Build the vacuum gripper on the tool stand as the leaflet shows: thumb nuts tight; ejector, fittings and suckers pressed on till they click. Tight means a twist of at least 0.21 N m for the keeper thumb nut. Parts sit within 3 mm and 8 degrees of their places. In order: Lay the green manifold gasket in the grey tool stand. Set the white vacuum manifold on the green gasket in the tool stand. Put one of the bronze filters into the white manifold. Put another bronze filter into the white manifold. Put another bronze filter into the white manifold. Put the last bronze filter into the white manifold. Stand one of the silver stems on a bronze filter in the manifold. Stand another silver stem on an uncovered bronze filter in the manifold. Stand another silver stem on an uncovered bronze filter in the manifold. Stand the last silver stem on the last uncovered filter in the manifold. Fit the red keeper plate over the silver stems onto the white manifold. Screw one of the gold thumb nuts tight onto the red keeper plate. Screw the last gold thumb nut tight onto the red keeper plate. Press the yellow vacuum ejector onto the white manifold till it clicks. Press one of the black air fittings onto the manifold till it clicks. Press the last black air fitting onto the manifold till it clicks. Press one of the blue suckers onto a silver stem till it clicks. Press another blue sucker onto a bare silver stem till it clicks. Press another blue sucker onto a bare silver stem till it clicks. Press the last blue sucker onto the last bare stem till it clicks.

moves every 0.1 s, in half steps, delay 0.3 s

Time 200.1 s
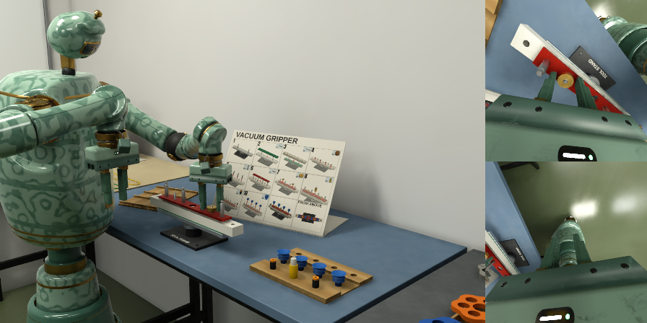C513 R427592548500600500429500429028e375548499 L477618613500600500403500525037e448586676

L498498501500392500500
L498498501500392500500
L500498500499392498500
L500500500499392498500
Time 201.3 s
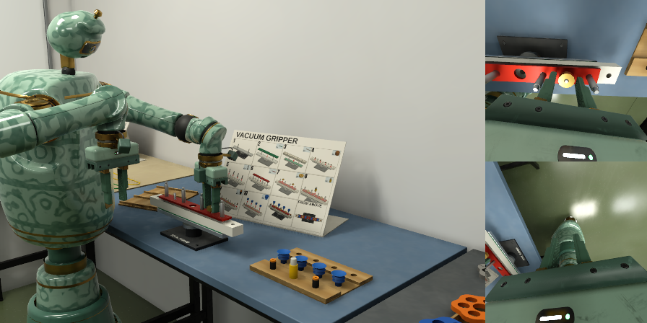C513 R427592548500600500429500429028e375548499 L477618613500600500561500420037e455573683

L499500502500392500500
L501498502500394500500
L500498500500394500500
L500498500502392499500
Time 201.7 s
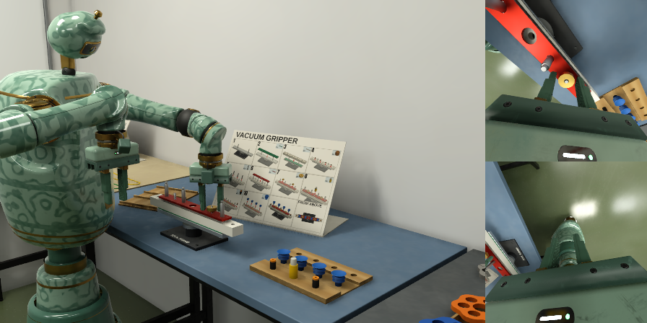C513 R427592548500600500429500429028e375548499 L477619613500600500600500491037e457568684

L498498501500392500500
L498498501500392500500
L501498502500392500500e502480499
L500498500500394500500
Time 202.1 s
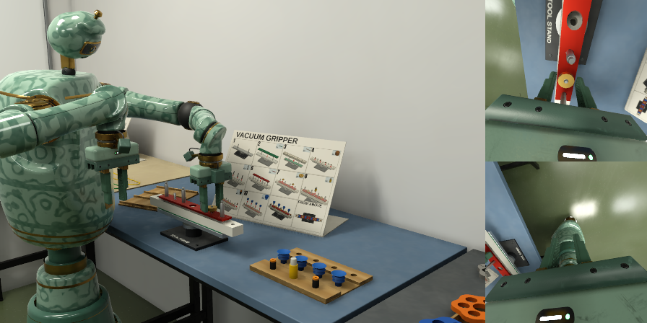C513 R427592548500600500429500429028e375548499 L477618613501600500574499567037e458562684

L498500501500394500500
L498500501500392500500
L498498501500392500500
L500498500500392500500
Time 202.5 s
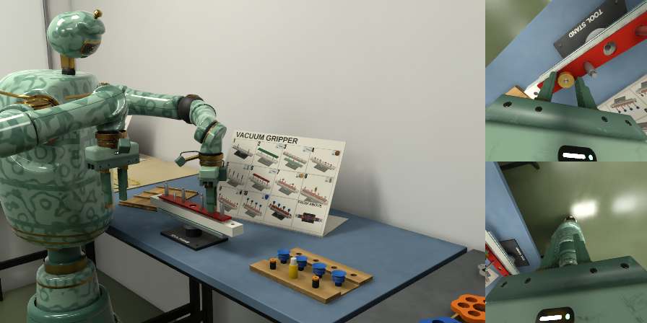C513 R427592548500600500429500429028e375548499 L477619613500600500501500600037e459557683

L500498500500402500500
L500498500500440500500
L500498500500480500500
hold
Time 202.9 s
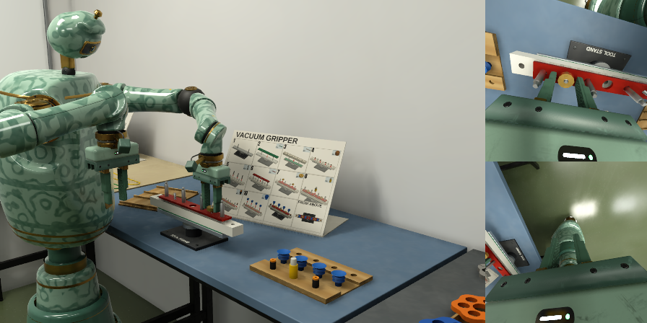C513 R427592548500600500429500429028e375548499 L477619613500600500427500569037e459551683

L498500501499500498463
hold
hold
hold
